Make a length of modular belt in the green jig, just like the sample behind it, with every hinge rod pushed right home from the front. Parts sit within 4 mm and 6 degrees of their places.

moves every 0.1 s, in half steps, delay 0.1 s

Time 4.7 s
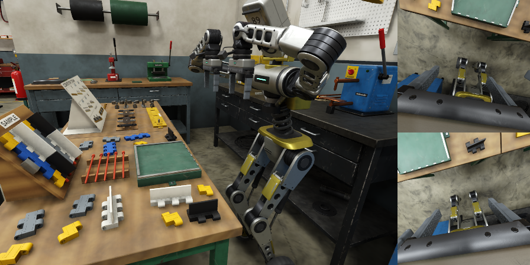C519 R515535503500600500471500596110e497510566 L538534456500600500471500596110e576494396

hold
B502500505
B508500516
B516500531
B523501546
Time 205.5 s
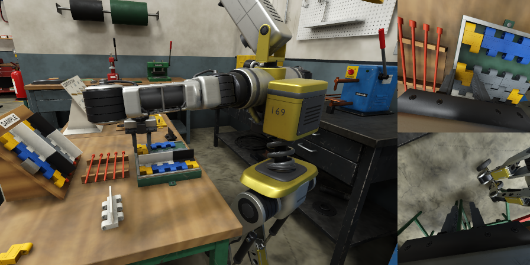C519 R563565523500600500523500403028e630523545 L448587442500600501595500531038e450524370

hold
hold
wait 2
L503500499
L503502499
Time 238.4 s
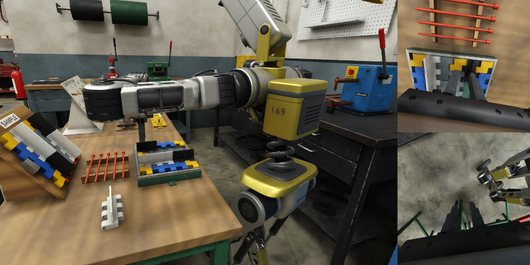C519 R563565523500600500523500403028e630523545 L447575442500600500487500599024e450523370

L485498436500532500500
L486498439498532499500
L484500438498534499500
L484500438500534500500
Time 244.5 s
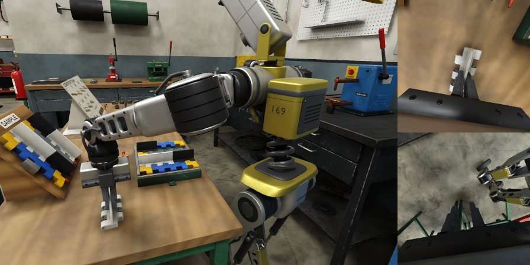C519 R563565523500600500523500403028e630523545 L443595372500600500593500538004e500516335

L501474498
L500456500
L500442500
L501426507500498500500
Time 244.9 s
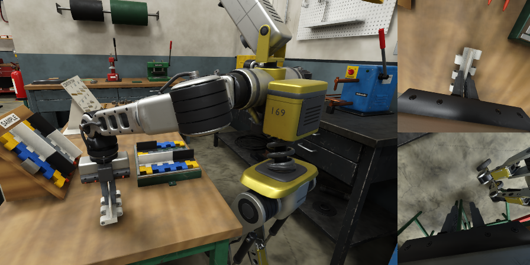C519 R563565523500600500523500403028e630524545 L443590372500600500593500538004e502516335

L500420520500494500500e502490501
L501440547501482498500
L501468571501472498500
L500486581501468498500
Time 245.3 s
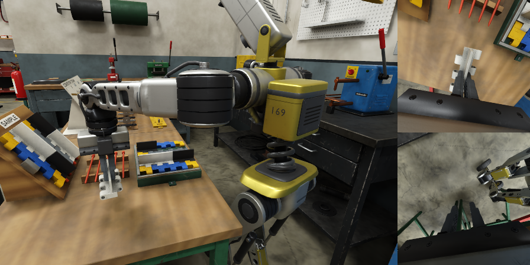C519 R563565523500600500523500403028e630524545 L443574377500600500590500544004e501513335

L502492582501466498500
L502496582501466498500
L501498584503466499500e434512525
L500498581503466499500
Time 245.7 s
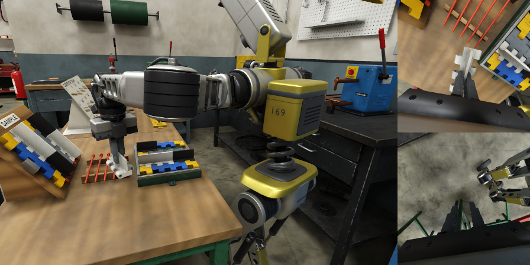C519 R563565523500600500523500403028e630524545 L444572395502600500576499565004e488512339

L499496579503466499500
L501494580503466499500
L504494579501464498500
L515496573501464498500
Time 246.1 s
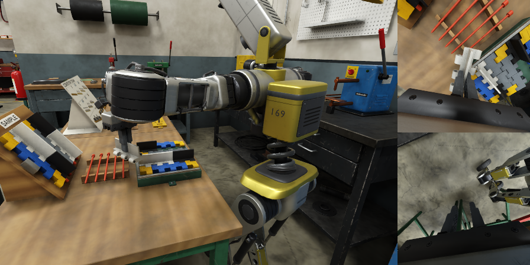C519 R563565523500600500523500403028e630524545 L444571414502600502557497582004e472515347

L529500568502466501500
L540502562504466502500
L543502559503466499500
L544502557503466499500
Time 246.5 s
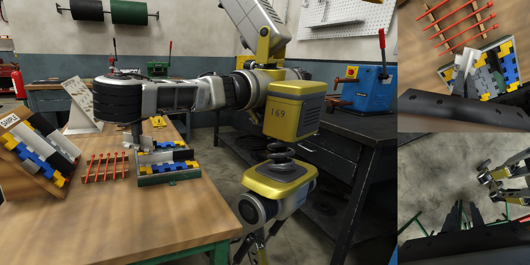C519 R563565523500600500523500403028e630524545 L450571429501600503533496594004e461519356

L543502559503466499500
L543498559503466499500
L546496558503466499500
L546498558503466499500e461516572
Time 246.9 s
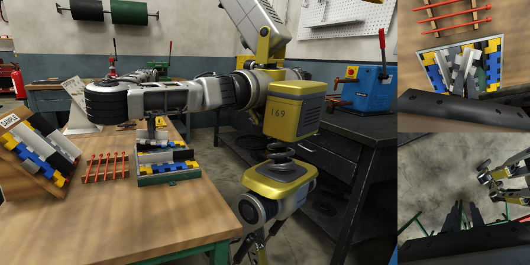C519 R563565523500600500523500403028e630524545 L461571444501600505504495600004e449525372

L544500557502466501500
L545502556502466501500
L543508550503468499500
L532526536503476499500
